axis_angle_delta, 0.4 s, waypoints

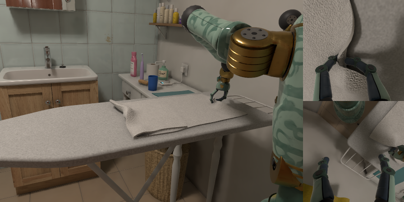R 352 45 1054, 0 0 -100, 0 100 0, 83, tips 0 -50 96, 0 49 97. L 413 233 892, 14 13 -98, 38 -92 -7, 5, tips 0 -9 85, 0 -25 98. Camera -543 208 1195, 89 31 -33, 34 -94 5

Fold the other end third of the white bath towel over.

right position: 0.0 0.0 0.0; rotation: 0.45 -0.82 -0.36 0.1
left position: 0.0 0.0 0.0; rotation: 0.80 0.50 0.33 0.1; gripper: 0.0; thumb: 0.0 0.0 0.1; index: 0.0 2.0 -0.1
